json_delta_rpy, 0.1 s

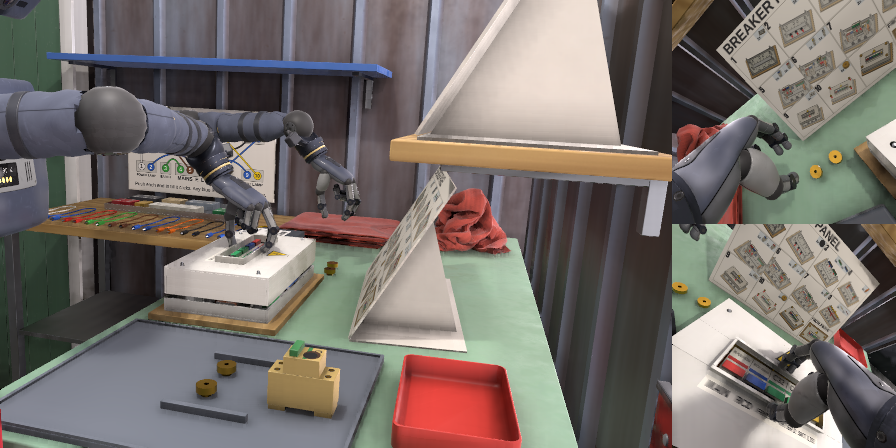R 522 113 928, 1 0 -100, 99 -13 1, 51, tips 15 14 125, 24 80 126, 6 80 126, -10 43 56, -22 42 51. L 666 364 954, 0 0 -100, -99 13 0, 33, tips 15 -23 124, 24 -71 125, 6 -71 125, -10 -40 66, -22 -39 60. Base. Camera 774 -968 1192, -8 98 -19, 99 9 5

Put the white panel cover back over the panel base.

{"right": {"position": {"x": -0.1, "y": -1.0, "z": -2.4}, "grip": 0.37}}
